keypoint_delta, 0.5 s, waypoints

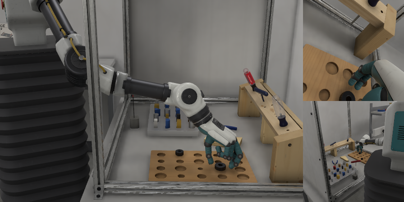R 200 494 916, 0 100 0, 96 0 -29, 44, tips 15 18 124, 24 76 126, 6 76 125, -10 40 66, -21 39 60. Base. Camera 1315, 0 32 95, 100 1 0

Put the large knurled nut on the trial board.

R500509500510499498491499503t500506500i500494500m500495500r500501499l500500500 B500500500
